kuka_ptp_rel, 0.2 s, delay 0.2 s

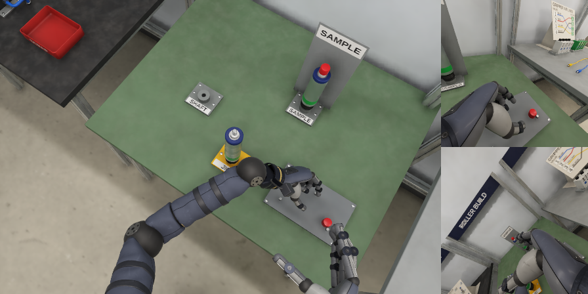R joints 109 18 -89 129 -153 78 7, 455 131 457, 37 93 -10, 92 -38 -13, 96, tips 15 -12 123, 21 106 124, 4 106 125, -13 107 122, -28 104 102. L joints 36 33 -27 83 71 -57 23, 630 160 107, -8 -68 -73, -99 10 1, 27, tips 15 -18 125, 15 -76 125, 6 -44 74, -10 -41 66, -22 -39 59. Torso joints 637. Camera 321 209 1052, 25 24 -94, 68 -73 0

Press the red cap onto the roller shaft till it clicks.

L: PTP_REL {A1 1.48, A2 -2.13, A3 -0.43, A4 -4.84, A5 1.56, A6 -0.61, A7 -5.13}
